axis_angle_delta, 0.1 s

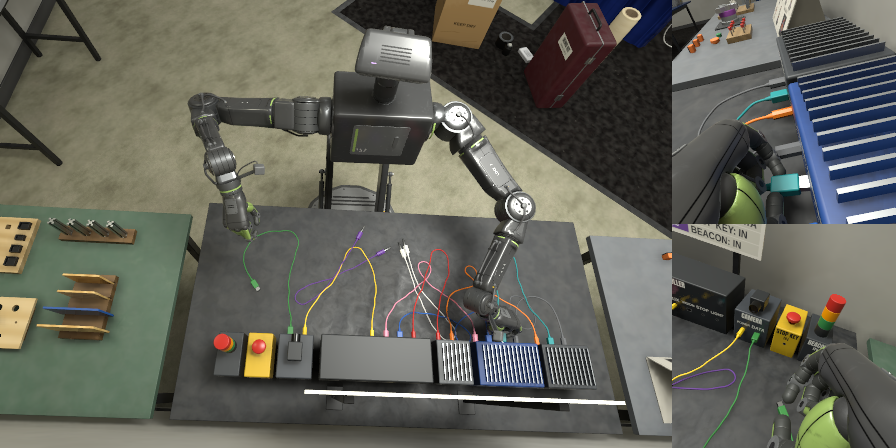R 357 -347 232, 4 38 -93, 100 -7 1, 4, tips 17 33 106, 18 61 108, 6 44 74, -10 40 66, -21 39 59. L 622 416 43, 42 13 -90, 16 -99 -7, 2, tips 7 -37 104, 17 -63 110, 7 -45 63, -11 -43 56, -22 -41 51. Base. Camera 778 -173 1258, -40 5 -92, -1 100 6

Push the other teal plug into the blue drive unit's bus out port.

right position: 0.2 0.0 -0.1; rotation: 0.16 0.99 0.05 0.2; thumb: 0.0 0.0 0.0; index: 0.0 0.0 0.0; middle: 0.0 0.0 0.0; ring: 0.0 0.0 0.0; little: 0.0 0.0 0.0
left position: 1.0 -0.6 0.0; rotation: 0.21 -0.10 0.97 0.7; gripper: 0.0; thumb: 1.0 -0.3 0.0; index: 0.2 1.2 -0.6; middle: 0.0 0.0 0.0; ring: 0.0 0.0 0.0; little: 0.0 0.0 0.0
base: 0.0 0.0 0.0
